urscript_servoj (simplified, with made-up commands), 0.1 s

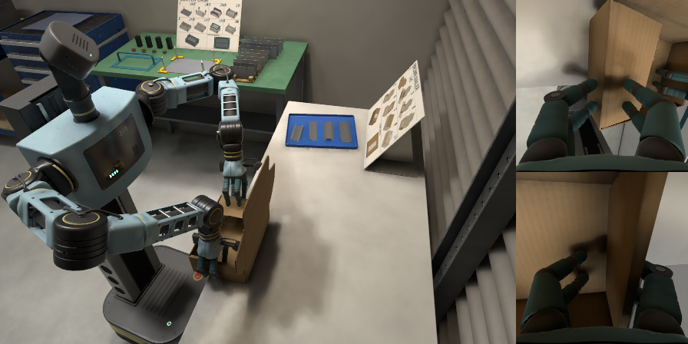R joints 104 21 -123 101 -84 67 -23, 439 -90 821, 2 -12 -99, 12 -98 12, 40, tips 19 -28 131, 19 28 131, -19 28 131, -19 -28 131. L joints 76 67 -86 129 -99 62 -17, 405 142 875, 17 -37 -91, 17 -90 40, 34, tips 18 37 131, 19 -14 131, -19 -14 131, -19 39 131. Torso joints 645. Base. Camera 816 -522 1687, -33 66 -67, 92 40 -6
right: servoj([1.8185, 0.3691, -2.1426, 1.7546, -1.4658, 1.1756, -0.3953])
right: rq_move(164)
right: set_thumb([0.019, -0.028, 0.131])
right: set_index([0.019, 0.028, 0.131])
right: set_middle([-0.019, 0.028, 0.131])
right: set_ring([-0.019, -0.028, 0.131])
left: servoj([1.3178, 1.1694, -1.5037, 2.2474, -1.7246, 1.0798, -0.2909])
left: rq_move(177)
left: set_thumb([0.018, 0.037, 0.131])
left: set_index([0.019, -0.014, 0.131])
left: set_middle([-0.019, -0.014, 0.131])
left: set_ring([-0.019, 0.039, 0.131])
set_torso([0.645])
set_base([0.000, 0.000, 0.0000])

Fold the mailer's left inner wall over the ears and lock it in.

right: servoj([1.8083, 0.3544, -2.1524, 1.7410, -1.4717, 1.1781, -0.3887])
right: rq_move(160)
right: set_thumb([0.019, -0.029, 0.132])
right: set_index([0.019, 0.029, 0.131])
right: set_ring([-0.019, -0.037, 0.133])
left: servoj([1.3828, 0.9669, -1.5449, 2.1810, -1.8091, 1.3428, -0.1461])
left: set_ring([-0.019, 0.037, 0.131])
set_torso([0.644])
set_base([0.000, 0.000, 0.0003])
